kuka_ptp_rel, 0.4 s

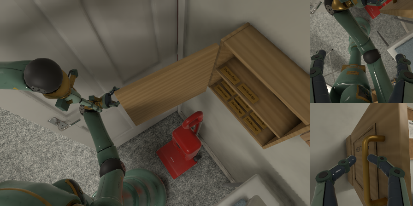R joints 26 -13 -35 70 60 102 -18, 404 -80 1421, 26 -82 51, -96 -29 1, 13, tips 0 -12 95, 0 13 97. L joints 118 16 -86 99 -61 97 -4, 301 -29 1545, 0 0 -100, 0 -100 0, 83, tips 0 50 96, 0 -49 97. Torso joints 780. Camera 158 -311 2048, 34 16 -92, 20 -97 -10

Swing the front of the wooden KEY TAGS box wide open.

R: PTP_REL {A1 0.69, A2 1.12, A3 -12.11, A4 5.06, A5 9.45, A6 -11.61, A7 3.87}
R: GRIP(48.3)
R: SET_thumb({thumb_x 0.0, thumb_y -14.4, thumb_z 0.3})
R: SET_index({index_x 0.0, index_y 12.7, index_z 0.1})
L: PTP_REL {A1 -0.03, A2 -0.04, A3 -0.02, A4 -0.14, A5 -0.03, A6 0.03, A7 -0.11}
